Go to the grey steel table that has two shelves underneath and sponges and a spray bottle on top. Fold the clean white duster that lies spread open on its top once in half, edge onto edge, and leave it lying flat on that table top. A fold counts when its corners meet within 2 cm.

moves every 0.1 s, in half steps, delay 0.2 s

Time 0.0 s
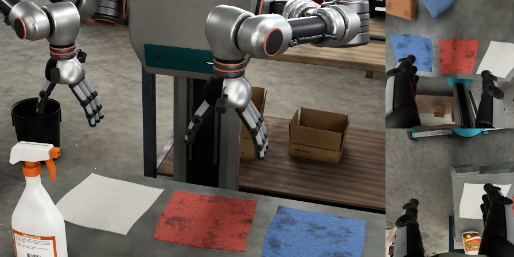C527 R421669604500600500596500473126t500425645i523574647m500574647r477574647e360597659 L513649532500600500404500527126t500576645i523426647m500426647r477426647e577603583

hold
Ri500503499r500503499
Ri500511495r500511495
Ri500517491r500517491
Ri500521487r500521487
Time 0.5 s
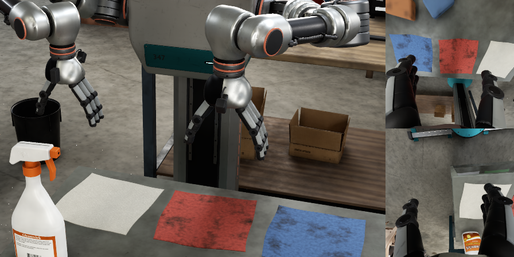C527 R421669604500600500596500473126t500425645i523577646m500574647r477577646e360597659 L513649532500600500404500527126t500576645i523426647m500426647r477426647e577603583

Ri500517489r500517489
Ri500511492r500511492
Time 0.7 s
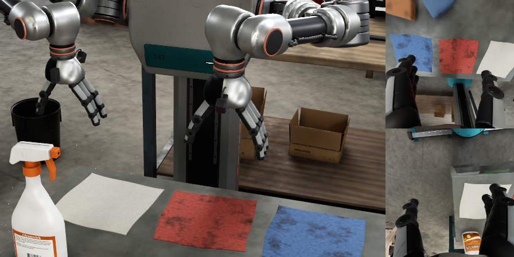C527 R421669604500600500596500473126t500425645i523589639m500574647r477589639e360597659 L513649532500600500404500527126t500576645i523426647m500426647r477426647e577603583

Ri500507494r500507494
Ri500504496r500504496
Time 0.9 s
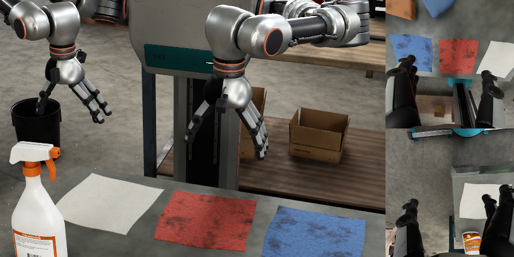C527 R421669604500600500596500473126t500424645i523598633m500574647r477598633e360597659 L513649532500600500404500527126t500576645i523426647m500426647r477426647e577603583

hold
Li500498499r500498499
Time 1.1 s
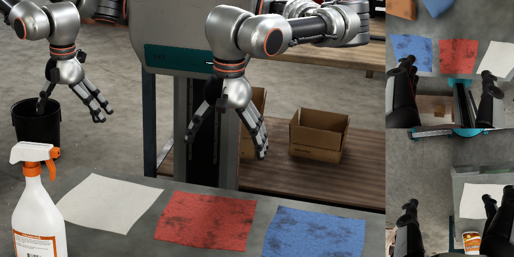C527 R421669604500600500596500473126t500424645i523601630m500574647r477601630e360597659 L513649532500600500404500527126t500576645i523426647m500426647r477426647e577603583

Li500490495r500490495
Li500486493r500486493
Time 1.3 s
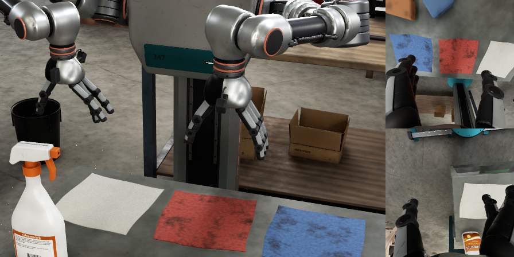C527 R421669604500600500596500473126t500424645i523602629m500574647r477602629e360597659 L513649532500600500404500527126t500576645i523426646m500426647r477426646e577603583

Li500480489r500480489
Li500485491r500485491
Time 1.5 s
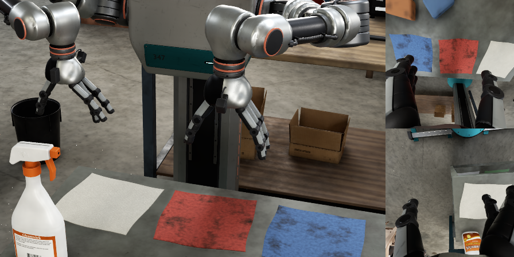C527 R421669604500600500596500473126t500424645i523602629m500574647r477602629e360597659 L513649532500600500404500527126t500576645i523418643m500426647r477418643e577603583

Li500487491r500487491
Li500491493r500491493
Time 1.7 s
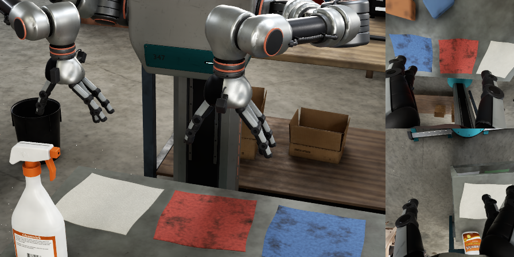C527 R421669604500600500596500473126t500424645i523602629m500574647r477602629e360597659 L513649532500600500404500527126t500576645i523407637m500426647r477407637e577603583

hold
Lt500499500i500497497m500501500r500497497
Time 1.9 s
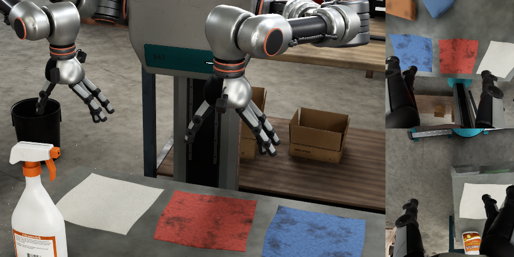C527 R421669604500600500596500473126t500424645i523602629m500574647r477602629e360597659 L513649532500600500404500527126t500576645i523400632m500426647r477400632e577603583

R503502495500494498500t500506500m500494500 L491504504500494502500t500494500m500506500
R505506486499484496500t500512500m500489500 L478510512501484504500t500488500m500512500
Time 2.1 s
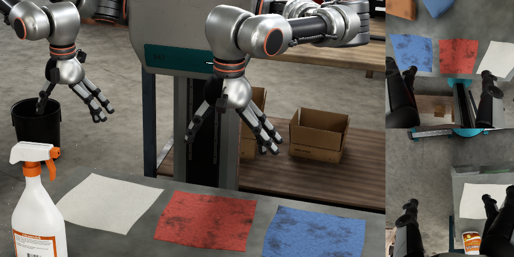C527 R421669604500600500596500473126t500424645i523602629m500574647r477602629e360597659 L513649532500600500404500527126t500575645i523398630m500426647r477398630e577603583

R506510476497474497500t500511500m500489500 L464518520503474503500t500489500m500511500
R510514465497466495500t500510499m500490499 L449524527503466505500t500490500m500511500
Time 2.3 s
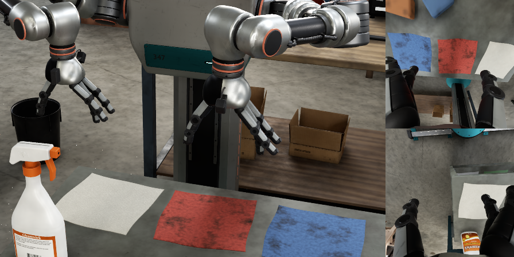C527 R421669603501600500598499479120t500430646i523602629m500568647r477602629e360598659 L511650533499600500402499521120t500570645i523400632m500433647r477400632e577604582

R514518457497464495500t500508499m500489499 L440530532503464505500t500492500m500511500
R514520457495464495500t500506500m500489500 L434534533503464505500m500511500
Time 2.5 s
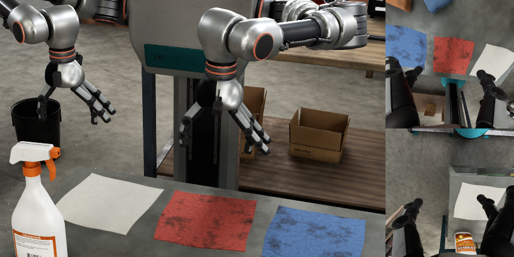C527 R422671599503600499600497491107t500436645i523602629m500561647r477602629e361599656 L505653536497600501400497508106t500563645i523401632m500439647r477401632e575605582

R514522457494464493500t500506500m500488500 L435538535506464507500t500494499m500511499
R514522459494464493500t500506500m500487500 L437540535506464507500t500494499m500511500
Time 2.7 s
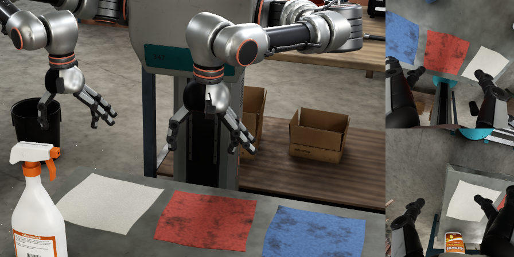C527 R424673594505600498600495505096t500441645i523602629m500554646r477602629e362602653 L498656539495600502400495494095t500559646i523401632m500446647r477401632e572607581

R513522462492464494500t500508500m500488500 L442540531506464507500t500493499m500512500
R512522464493464496500t500508500m500488500 L446542530506464507500t500492500m500512500
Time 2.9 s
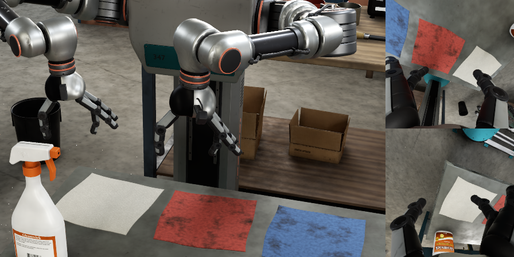C527 R425675589508600497598492519086t500443645i523602629m500547647r477602629e363605650 L491661543492600503402493480086t500556645i523401632m500453646r477401632e569609580

R510524465493464496500t500509500m500488500 L449542527508464506500t500491500m500512500
R510524466492464494500t500509500m500488500 L451544527507464504500t500491500m500512500
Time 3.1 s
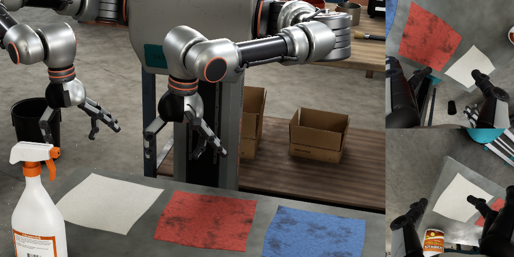C527 R427678585511599496594491533075t500447645i523602629m500540647r477602629e364607648 L485665547489599504406491467075t500553645i523401632m500460647r477401632e566611579

R511526470490464494500t500509500m500495500 L454544524507464504500t500490500m500505500
R510526473491464496500t500509500m500495500 L458544523508464506500t500491500m500505500e483518496
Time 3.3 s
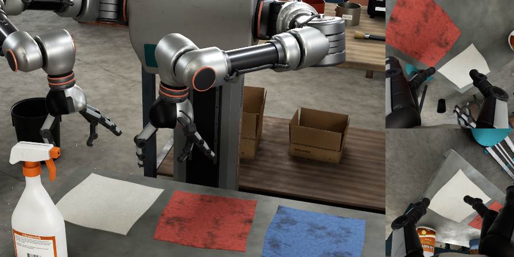C527 R428680581513599495588490546063t500452645i523602629m500533647r477602629e365610646 L479670550487599505412491454063t500548645i523401632m500467647r477401632e563614579

R506526476491464496500t500509500 L464544520508464506500t500491500m500503500
R507526478489464497500t500511500 L468546519509464504500t500489500
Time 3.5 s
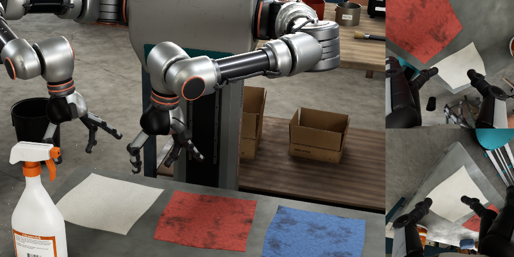C527 R429683578516599494581490558056t500457645i523602629m500530647r477602629e366613644 L474675552485599506419491442056t500543645i523401632m500469647r477401632e561616578

R507526480489464497500t500508500m500499500 L469548516509464504500t500499500
R506526482491464496500t500508498i500499501m500486496r500499501e501520496 L473548515510464506500t500491498i500498498m500516496r500498498
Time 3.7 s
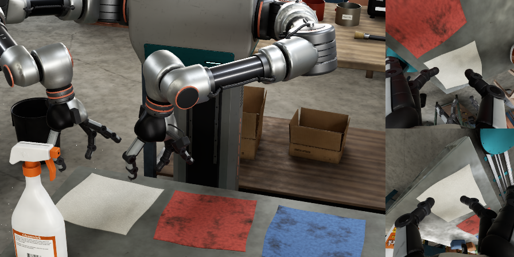C527 R430686576518598493572492569049t500462645i523602629m500528647r477602629e366616643 L471680554482598508428492431048t500538645i523401632m500471647r477401632e559618578

R504526484489466497500t500503499i500501500m500499500r500501500e501522496 L478546512510466506500t500497500i500496497m500501500r500496497
R505524486489466497500t500505499m500497499e496522501 L482542511509466504500t500495500
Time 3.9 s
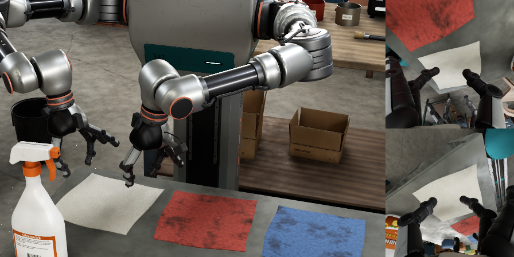C527 R430689574520598492561493579041t500467645i523602629m500526646r477602629e367619642 L467685556480598508439494421043t500536645i523401633m500475646r477401633e558622578

R502520491489468497500t500502501m500507502e496522501 L487536507509468504500t500496500m500501500
R500516494491474496500i500499501r500499501e495518503 L491528504509472502500t500497500m500496500
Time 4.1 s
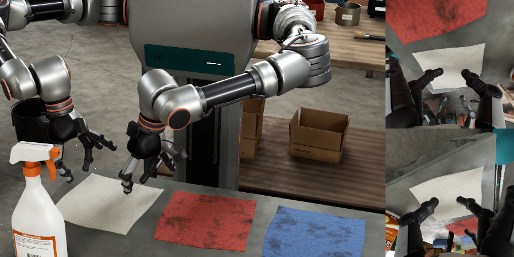C527 R431692572523597491550496586037t500469644i523604628m500523646r477604628e367621642 L465690557477597509450496414039t500532645i523399631m500476646r477399631e557624578

R501512498493482498500 L497520503506482500500m500497500
R500512500t500501500 L498512500502494501500
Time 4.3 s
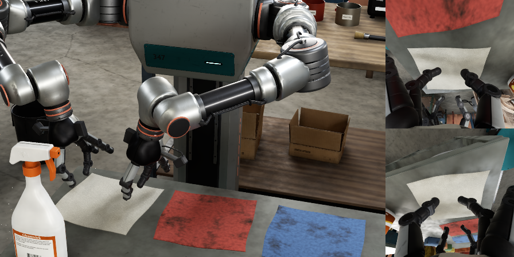C527 R431694571525596490541499591039t500470645i523603629m500526646r477603629e366623642 L464693558475596510460499409036t500530645i523398629m500477646r477398629e557626577

R500508500 L500508500
R500504500
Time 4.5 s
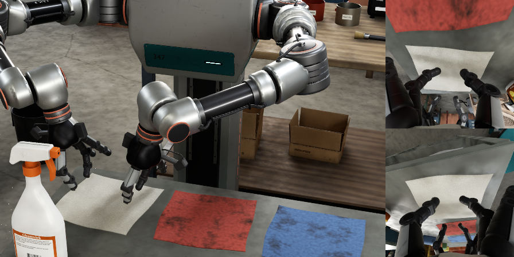C527 R431695571526596490537500593040t500470645i523603629m500528647r477603629e366624642 L464695558475596510462500407039t500530645i523397629m500473646r477397629e557627577

L500500500500500500500
hold
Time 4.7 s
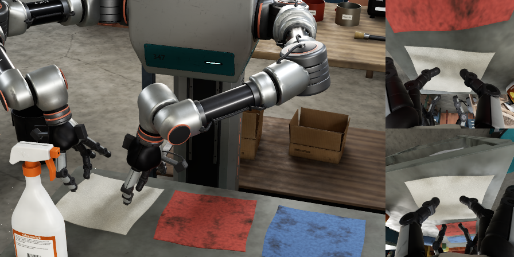C527 R431695571526596490538500593040t500470645i523603629m500528647r477603629e366624642 L464695558474596510462500407039t500530645i523397629m500473646r477397629e557627577

hold
R494510501 L500512500
R488528503 L502528500500498500500
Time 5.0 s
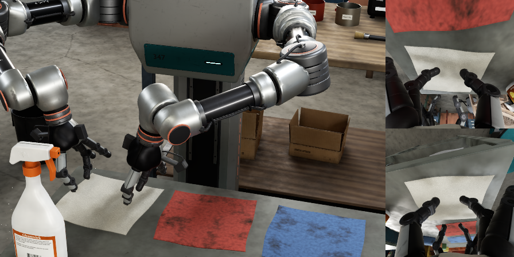C527 R431695571526596490538500593040t500470645i523603629m500528647r477603629e366624642 L464695558474596510462500407039t500530645i523397629m500473646r477397629e557627577

R488534501 L501534498
R492528500 L500528498
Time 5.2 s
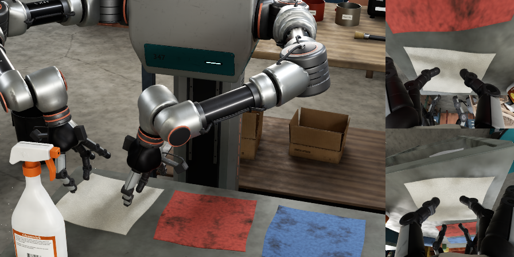C527 R430698572526596490538500593040t500471645i523603629m500528647r477603629e366626642 L464698558475596510463500407039t500530645i523397629m500473646r477397629e557629577

R498520500 L500520500
R500514500 L500514502
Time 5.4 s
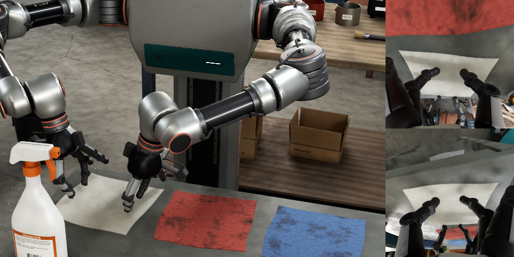C527 R429701572526596490538500593040t500471645i523603629m500528647r477603629e365627643 L464701558474596510463500407039t500530645i523397629m500473646r477397629e557631577

R500508500 L500508500
hold
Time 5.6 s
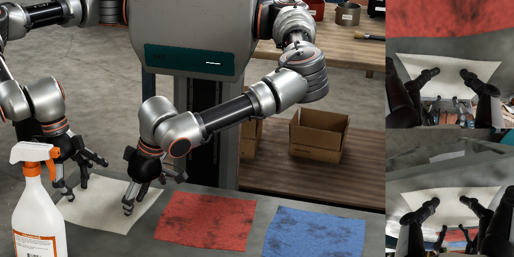C527 R429702572526596489538500593039t500471645i523603629m500528647r477603629e365628643 L464702558474596510463500407039t500530645i523397629m500473646r477397629e557631578

Lm500499501
hold
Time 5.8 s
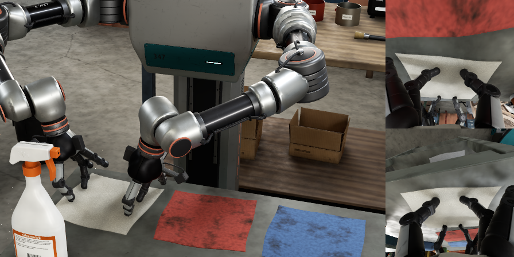C527 R429702572526596489538500593039t500470645i523603629m500527646r477603629e365628643 L464702558474596510463500407039t500530645i523397629m500473646r477397629e557632578

hold
Rt500505500m500495500 Lt500496500m500504500
hold
Lt500496500
R500506500t500505500m500495500 Lt500496500m500504500
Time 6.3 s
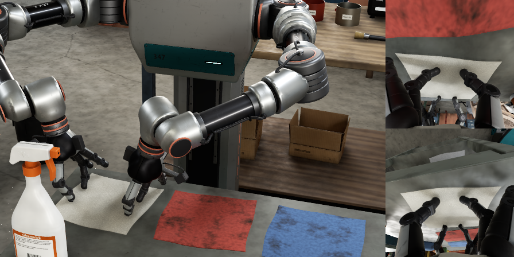C527 R429702572526596489538501593035t500472645i523603629m500525646r477603629e365628643 L464702558474596510463500407036t500528645i523397629m500475646r477397629e557632577

Rt500505500m500496500 Lt500496500
Rt500505500m500496500 Lt500496500m500504500
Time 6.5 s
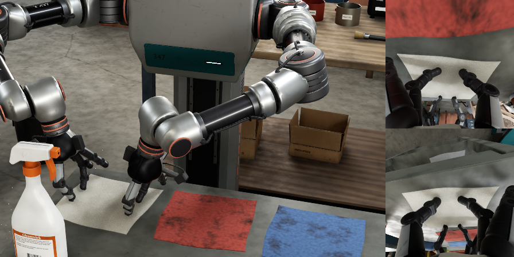C527 R429702572525596489538501593032t500474645i523603629m500523646r477603629e365628643 L464702558474596510463500407033t500527645i523397629m500476646r477397629e557632578

Rt500505500m500496500 Lt500496500
Rt500505500m500496500 L502504500t500496500m500504500
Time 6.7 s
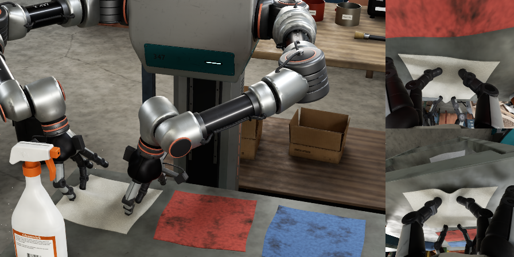C527 R429702572525596489538501593027t500476645i523603629m500520646r477603629e365628643 L464702558474596510463499407030t500526645i523397629m500478646r477397629e557632577

Rt500505500m500496500 Lt500496501
Rt500505500m500496500 L500506500t500496500m500503500
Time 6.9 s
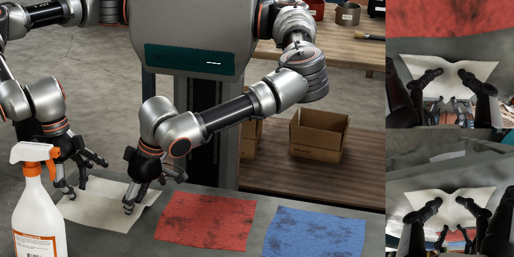C527 R429702572525596489538501593023t500477645i523603629m500518646r477603629e365628643 L464702558474596510463499407026t500524645i523397629m500480646r477397629e557631577

Rt500505500m500496500 Lt500495500m500503501
Rt500505500m500496500 Lt500495500m500503501
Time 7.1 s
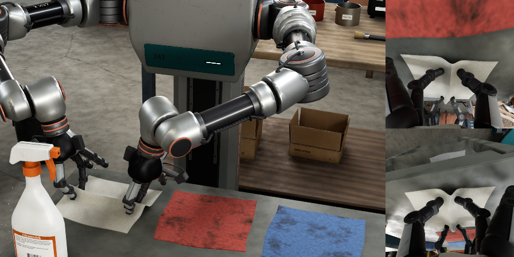C527 R429702572525596489538501593019t500479645i523603629m500516646r477603629e365628643 L464702557474596510463499407023t500523645i523397629m500482646r477397629e557631577

Rt500505500m500496500 Lt500495500m500504501
Rt500505500m500496500 Lt500495500m500505500
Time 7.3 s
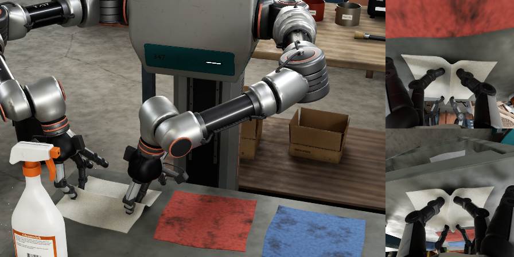C527 R429702572525596489538501593015t500481645i523603629m500514646r477603629e365628643 L464702558474596510463499407020t500521645i523397629m500484647r477397629e557631577

R500508500t500505500m500495500 Lt500495500m500505500
Rt500505500m500495500 Lt500495500m500505500
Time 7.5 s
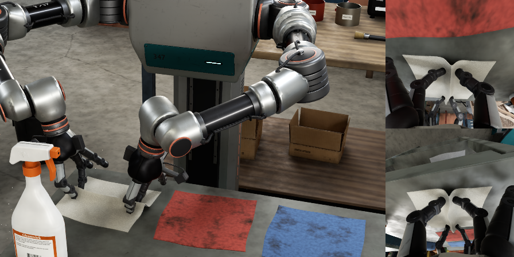C527 R429702572525596489538501593011t500484645i523603629m500512646r477603629e365628643 L464702558474596510463499407015t500519645i523397629m500486647r477397629e557631577

Rt500505500m500495500 Lt500495500m500505500
Rt500505500m500495500 Lt500495500m500505500
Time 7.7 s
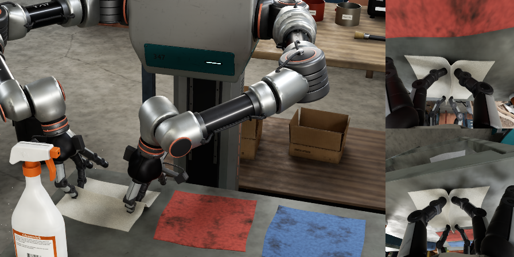C527 R429702572525596489538501593006t500485645i523603629m500509647r477603629e365628643 L464702558474596510463499407010t500517645i523397629m500489647r477397629e557631577

Rt500506500m500495500 Lt500494500m500505500
R500508502m500494500 Lm500505500
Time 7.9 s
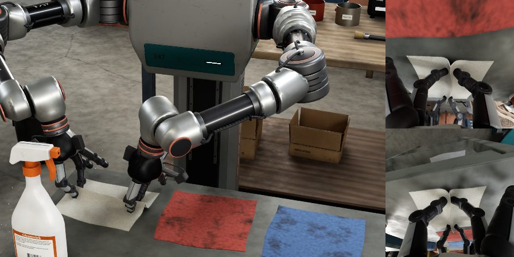C527 R429702572525596489538501593003t500487645i523603629m500507647r477603629e365628643 L464702558474596510463499407006t500515645i523397629m500491647r477397629e557631577

Rt500507499m500493499 L500506500t500494500m500506500
R500508502t500506498m500493497 Lt500493499m500506499
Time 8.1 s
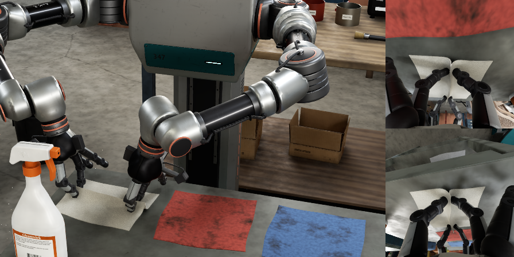C527 R429702572525596489538501593002t500487646i523603629m500507648r477603629e365628643 L464702558474596510463499407003t500514646i523397629m500493647r477397629e557631577

R500508500t500511495i500497502m500486493r500497502 Lt500493499m500506499
Rt500515493i500494505m500480489r500494505 Lt500495498m500506498
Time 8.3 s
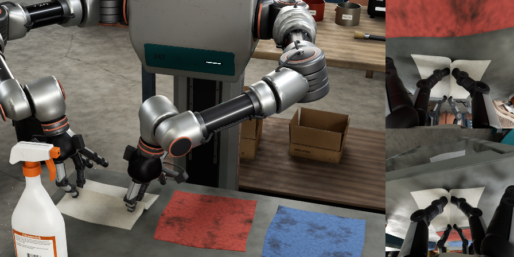C527 R429702572525596489538501593001t500487647i523603629m500506648r477603629e365628643 L464702558474596510463499407001t500512646i523397629m500494648r477397629e557631577

Ri500494505m500480490r500494505 Lt500491496i500503503m500512494r500503503
Ri500494505r500494505 Lt500487494i500506505m500519491r500506505
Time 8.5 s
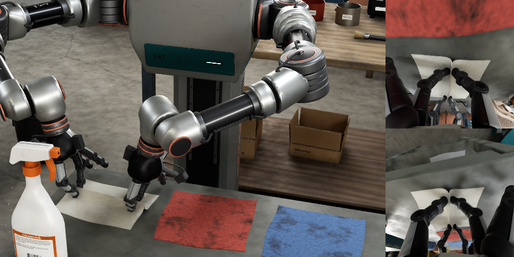C527 R429702572525596489538501593000t500488646i523600632m500506648r477600632e365628643 L464702558474596510463499407000t500512646i523397629m500494648r477397629e557631577

Ri500494505r500494505 Lt500486494i500506505m500520490r500506505
Ri500493505r500493505 Li500506505r500506505
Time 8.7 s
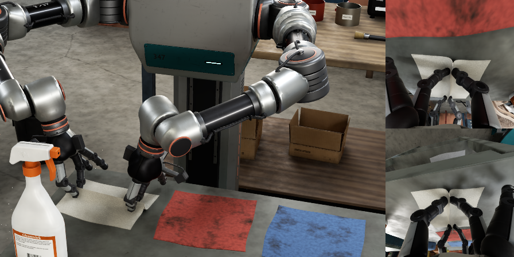C527 R429702572525596489538501593000t500488646i523596634m500506647r477596634e365628643 L464702558474596510463499407000t500512646i523400631m500495647r477400631e557631577

Ri500493505r500493505 Li500506505r500506505
Li500506505r500506505
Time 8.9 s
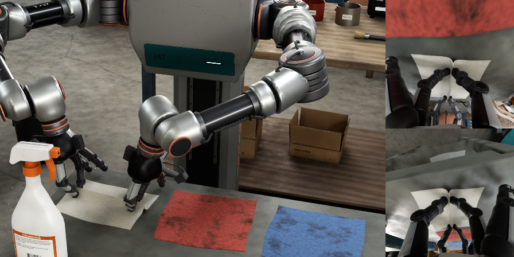C527 R429702572525596489538501593000t500488646i523593637m500506647r477593637e365628643 L464702558474596510463499407000t500512646i523403634m500495647r477403634e557631577

R499506502i500496503r500496503 L502506501i500506504r500506504
R499498502i500498501r500498501 L502498501i500504503r500504503
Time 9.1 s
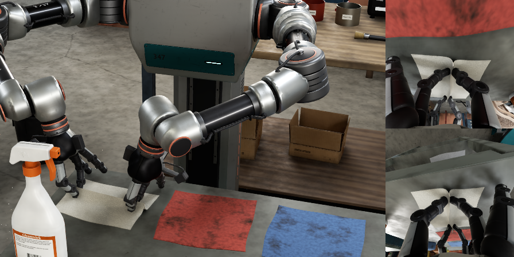C527 R429702572525596489538501593000t500488646i523589640m500506647r477589640e365628643 L464702558474596510463499407000t500512646i523407637m500495647r477407637e557631577

R500486502504498499500i500499500r500499500 L500486502501502498500i500503502r500503502
R504460507t500513495i500501499m500483492r500501499 L502460508t500488495i500504502m500517492r500504502
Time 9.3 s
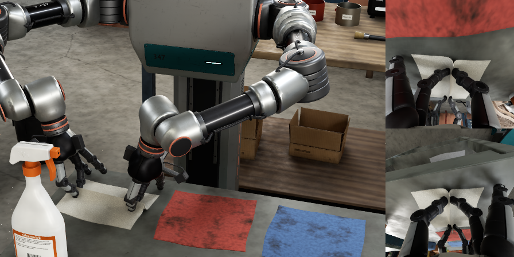C527 R429702572525596489538500593000t500488646i523588641m500506647r477588641e365628643 L464702558474596510463500407000t500512646i523410639m500495647r477410639e557631577

R507432519t500510496m500488494 L507434519502500500500t500491496i500501501m500512495r500501501
R513422534t500509497i500506496m500489496r500506496 L515420533t500492497m500510496
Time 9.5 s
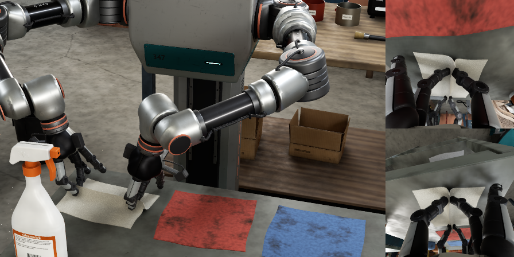C527 R429698572526596491537499593000t500488646i523584643m500506648r477584643e365626643 L465698558475596511462500407000t500512646i523412641m500495647r477412641e557629577

R521424548i500507495m500489495r500507495 L521424548i500501500r500501500
R527440565t500509496m500487494 L526442563t500491496i500499499m500512494r500499499
